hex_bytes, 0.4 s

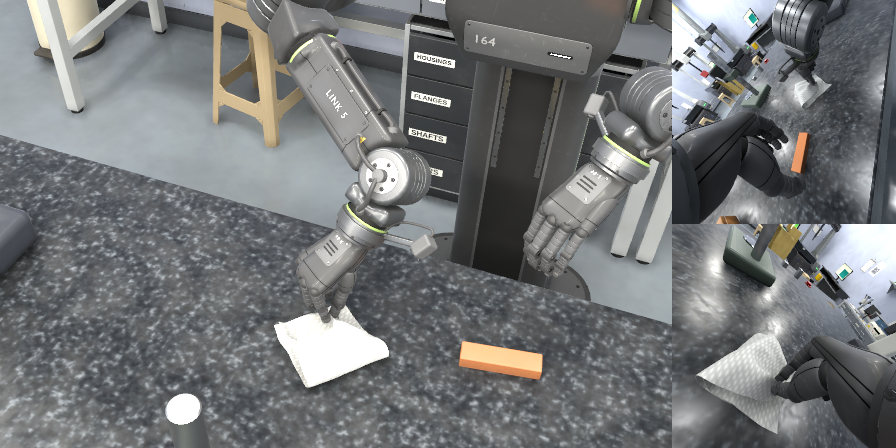R -13 798 660, -2 100 -1, -86 -2 -51, 0, tips 12 32 105, 15 44 106, 5 38 53, -8 36 47, -18 35 42. L 257 689 670, 0 100 0, 85 0 53, 49, tips 13 -8 104, 18 -70 105, 3 -70 105, -10 -70 102, -23 -72 92. Camera 836, 0 70 72, 100 0 0

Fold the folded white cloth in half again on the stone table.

7E5809757800800800FFF800800800800800800800800800800800800800800800800800800800800800631800800800800800800800800800800800800800800800
